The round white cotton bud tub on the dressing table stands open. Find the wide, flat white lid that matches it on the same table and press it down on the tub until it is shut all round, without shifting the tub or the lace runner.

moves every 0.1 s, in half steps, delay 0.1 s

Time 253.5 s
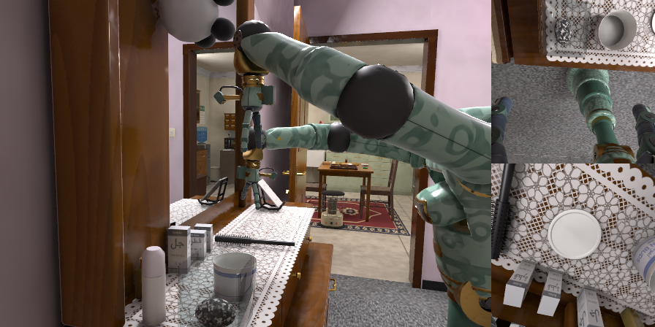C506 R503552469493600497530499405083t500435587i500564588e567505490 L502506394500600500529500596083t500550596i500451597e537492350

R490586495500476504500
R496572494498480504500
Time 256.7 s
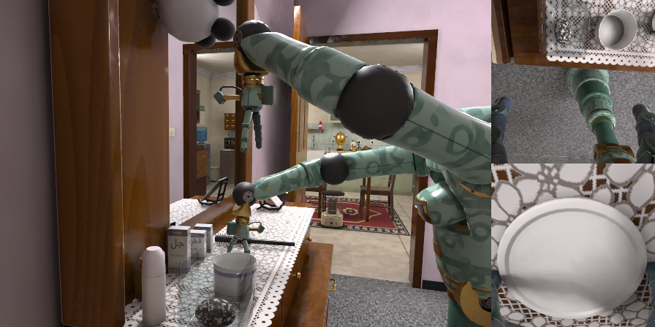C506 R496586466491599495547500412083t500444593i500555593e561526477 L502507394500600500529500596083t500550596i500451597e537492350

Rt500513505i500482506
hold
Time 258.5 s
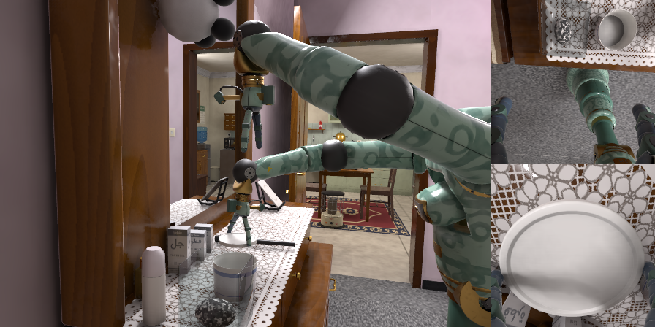C506 R496568463491599495547500412083t500445593i500554594e561518481 L502506394500600500529500596083t500550596i500451597e537492350

R501470424
R501486416i500488504
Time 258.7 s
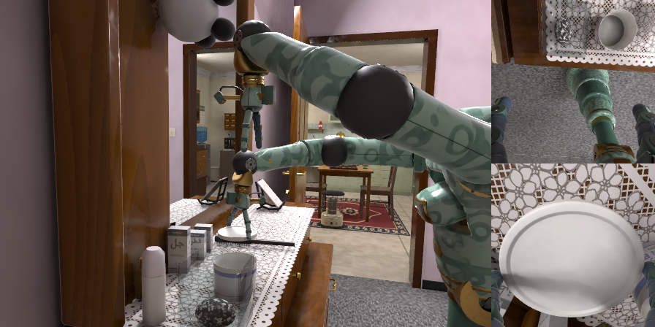C506 R496563456491599495547500412083t500445593i500554594e560514479 L502506394500600500529500596083t500550596i500451597e537492350

R501498414
R501502414
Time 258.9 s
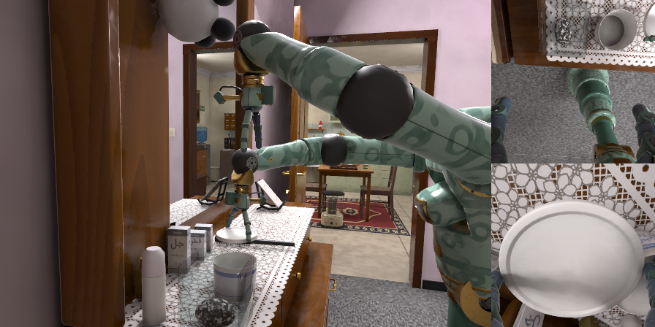C506 R496562447491599495547500412083t500445593i500554594e558513475 L502507394500600500529500596083t500550596i500451597e537492350

R501504416
R502504426
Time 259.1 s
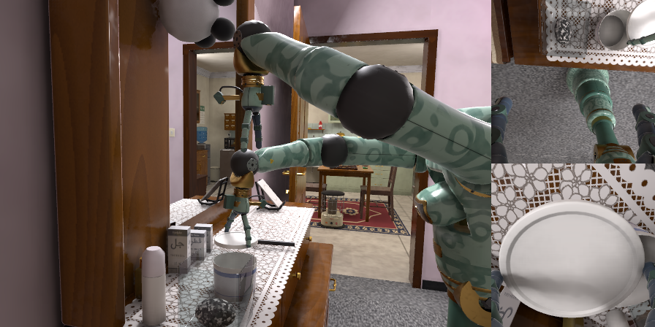C506 R496562439491599495547500412083t500445593i500554594e556513469 L502507394500600500529500596083t500550596i500451597e537492350

R501502440
R502502456
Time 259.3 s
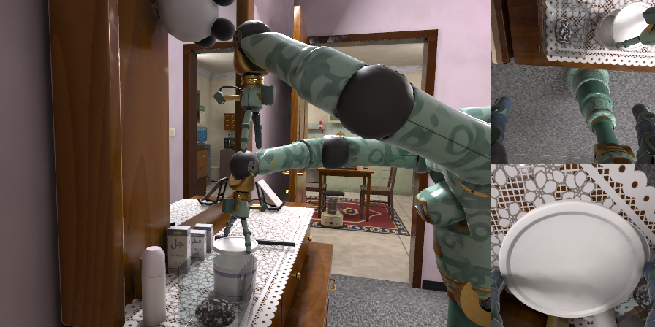C506 R495563431491599495547500412083t500445593i500554594e555514463 L502507394500600500529500596083t500550596i500451597e537492350

R503502470
R503500486
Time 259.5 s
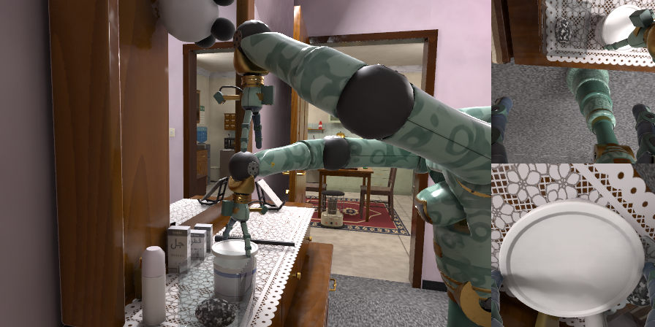C506 R495563426491599495547500412083t500445593i500554594e554514458 L502507394500600500529500596083t500550596i500451597e537492350

hold
hold
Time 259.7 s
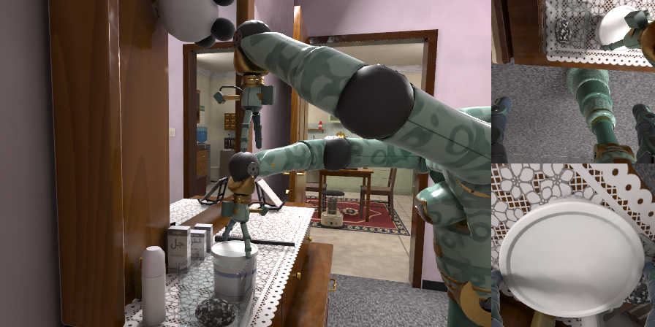C506 R495563424491599495547500412083t500445593i500554594e554514456 L502507394500600500529500596083t500550596i500451597e537492350

hold
hold
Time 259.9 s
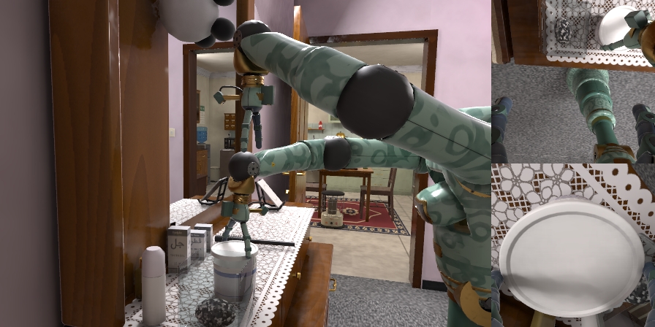C506 R495563424491599495547500412083t500445593i500554594e554514456 L502507394500600500529500596083t500550596i500451597e537492350

hold
R504502502
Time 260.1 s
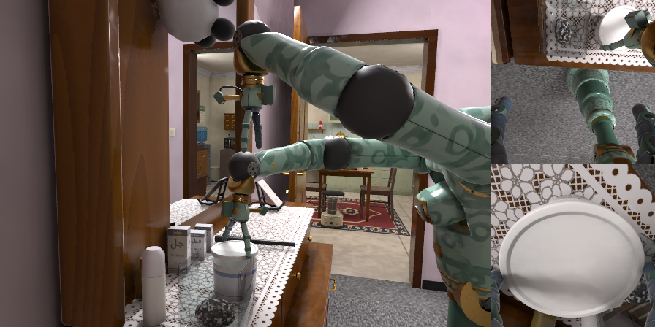C506 R495563424491599495547500412083t500445593i500554594e554514456 L502507394500600500529500596083t500550596i500451597e537492350

hold
hold
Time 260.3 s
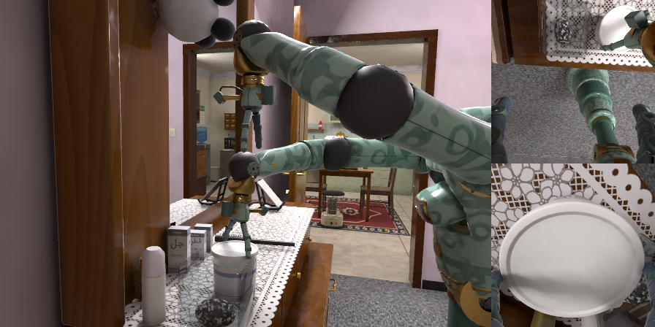C506 R495563424491599495547500412083t500445593i500554594e554514457 L502507394500600500529500596083t500550596i500451597e537492350

hold
R504508504500500502500
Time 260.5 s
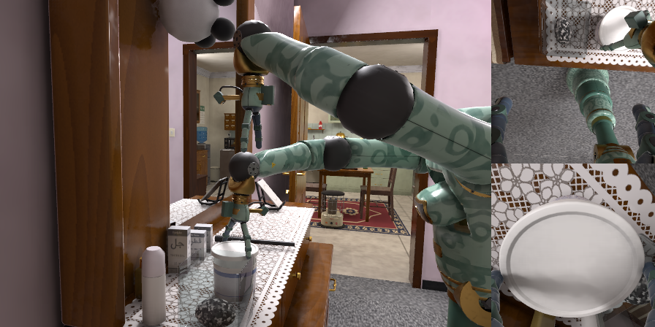C506 R495563424491599495547500412083t500445593i500554594e554514457 L502507394500600500529500596083t500550596i500451597e537492350

R504516504
R504518504
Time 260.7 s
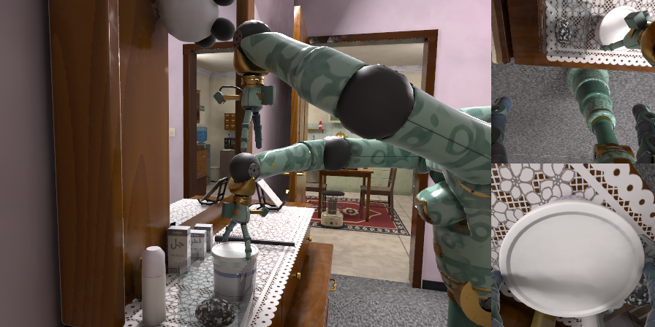C506 R495563424491599495547500412083t500445593i500554594e554514457 L502507394500600500529500596083t500550596i500451597e537492350

R504516502
R502514502
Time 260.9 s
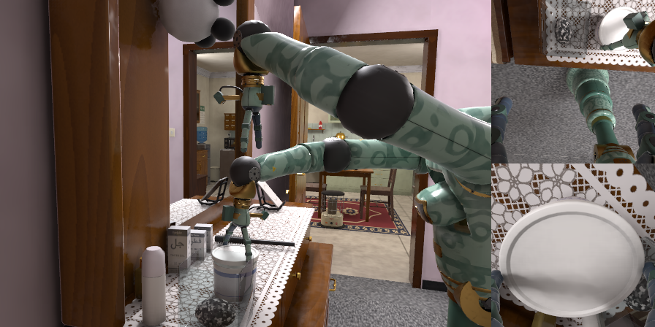C506 R495566424490599495547500412083t500445593i500554594e554515457 L502507394500600500529500596083t500550596i500451597e537492350

R502512500
R504510500
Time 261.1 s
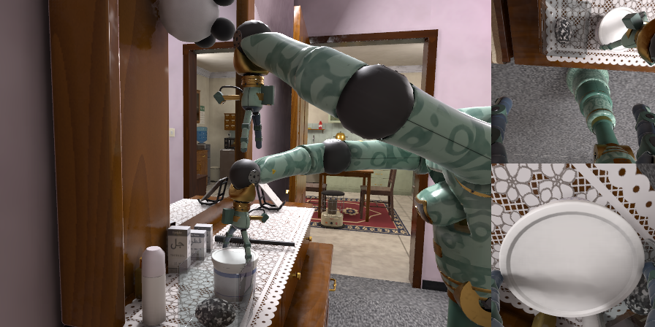C506 R495567424490599495547500412083t500445593i500554594e554516457 L502507394500600500529500596083t500550596i500451597e537492350

R504510502
R502508502
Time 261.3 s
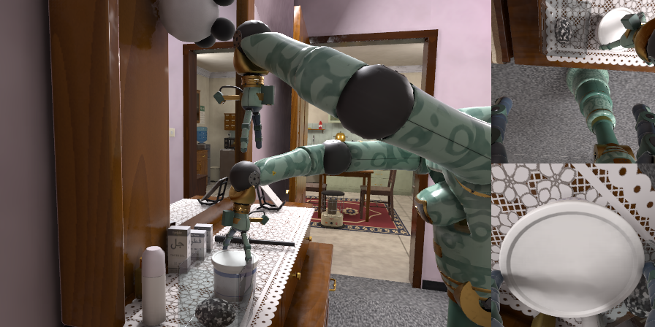C506 R495568424490599495547500412083t500445593i500554594e554517457 L502507394500600500529500596083t500550596i500451597e537492350

R502508502
hold
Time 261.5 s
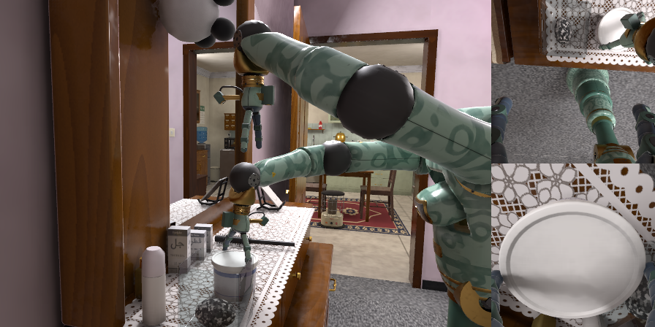C506 R495568424490599495547500412083t500445593i500554594e554517457 L502506394500600500529500596083t500550596i500451597e537492350

hold
hold
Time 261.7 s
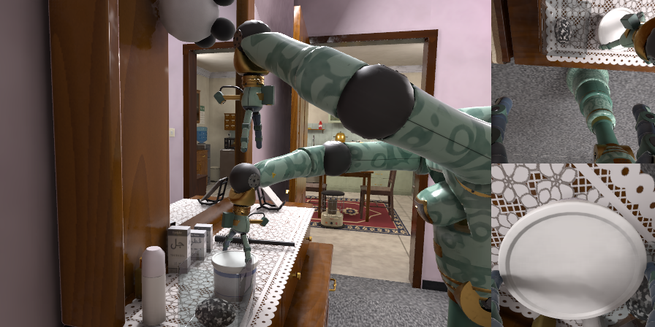C506 R495569424490599495547500412083t500445593i500554594e554517457 L502506394500600500529500596083t500550596i500451597e537492350

R504508500t500516506i500474507
R504512500t500529507i500455504
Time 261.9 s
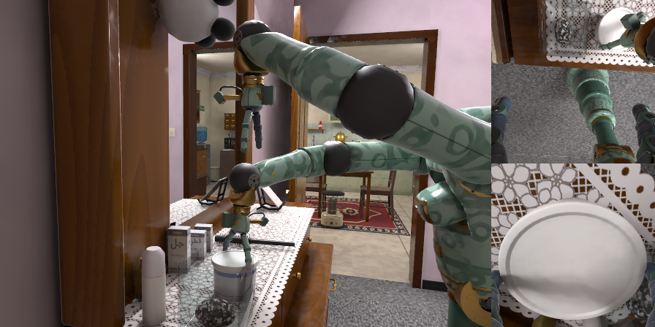C506 R495569424490599495547500412083t500445593i500554594e554517457 L502507394500600500529500596083t500550596i500451597e537492350

R504514500t500537506i500444499
R502518500
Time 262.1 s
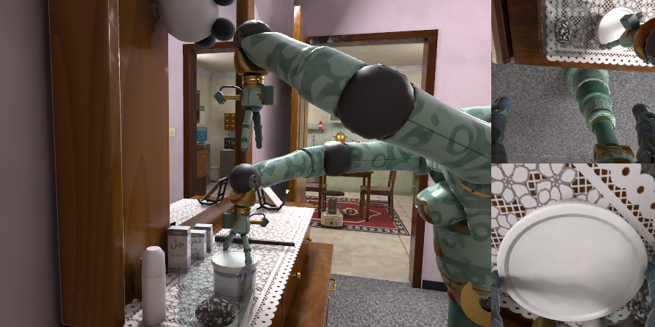C506 R495569424490599495547500412083t500445593i500553594e554518457 L502506394500600500529500596083t500550596i500451597e537492350

R502520500t500538505
R502520500500500500500
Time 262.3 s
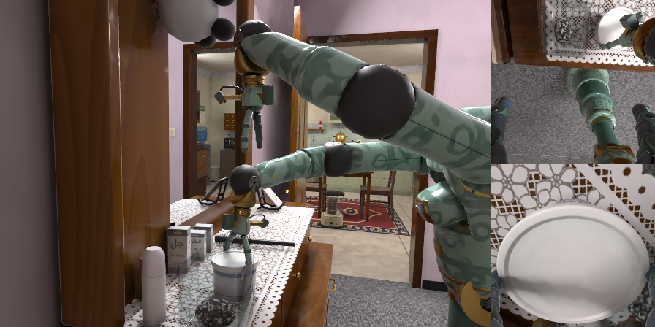C506 R495570424490599495547500412083t500446593i500553594e554518456 L502506394500600500529500596083t500550596i500451597e537492350

R502520500
R504522500
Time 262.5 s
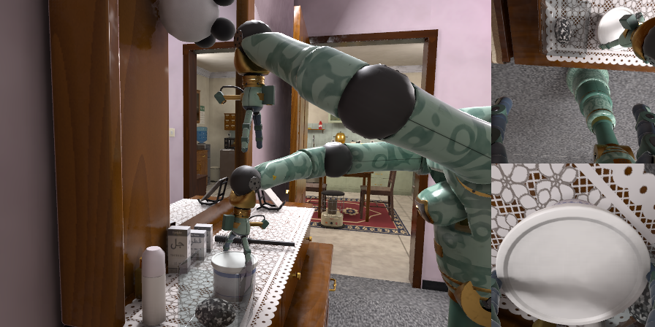C506 R495570424489599495547501412083t500446593i500553594e554518456 L502506394500600500529500596083t500550596i500451597e537492350

hold
hold
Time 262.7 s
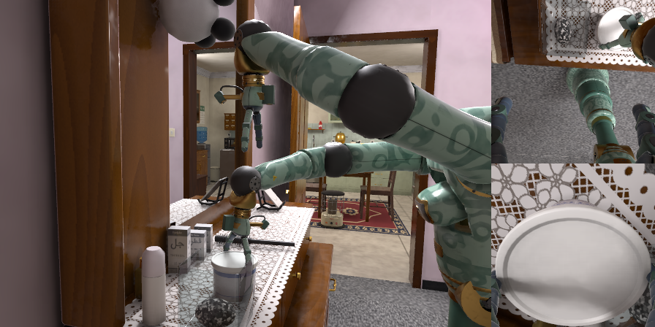C506 R495570424489599495547501412083t500445593i500553594e554518456 L502506394500600500529500596083t500550596i500451597e537491350

hold
R502510500t500519506i500471506
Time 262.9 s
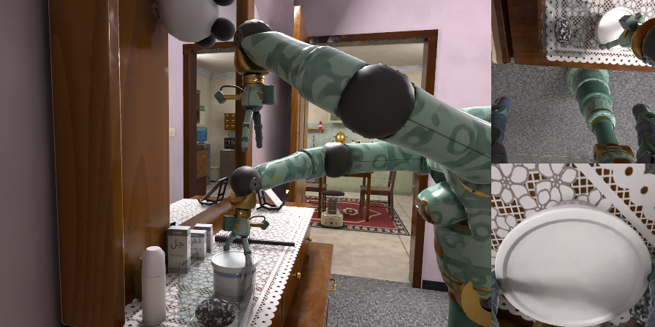C506 R495570424489599495547501412083t500446593i500553594e555518456 L502506394500600500529500596083t500550596i500451597e537491350

R502502500t500500501i500500501
R502500500t500498500i500502499
